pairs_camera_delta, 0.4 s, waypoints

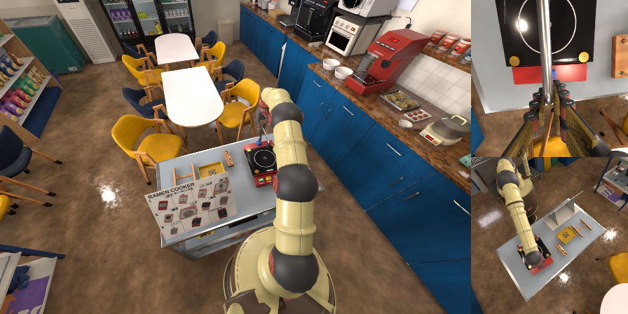R 174 -177 1140, 0 60 80, -98 17 -13, 11. Base. Head -19 53. Camera 1015, 0 -60 -80

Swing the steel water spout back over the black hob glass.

position x=-1 y=+3 z=+4 rotation rx=-0.1 ry=+0.0 rz=+0.0 grip=-11 | base forward=+0 left=+0 turn_left=+0.0
